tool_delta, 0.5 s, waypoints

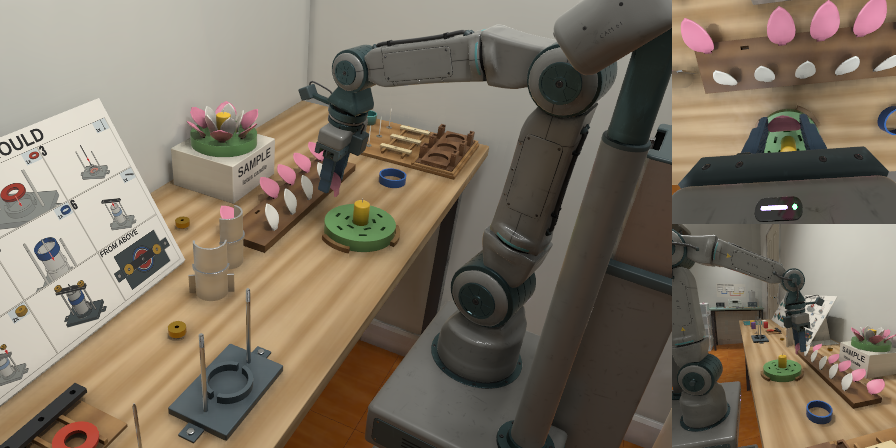R 27 554 1056, -14 99 7, 45 0 89, 44. Camera 649, 3 52 85, 100 -6 0

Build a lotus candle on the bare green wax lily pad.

R490501534499501500497
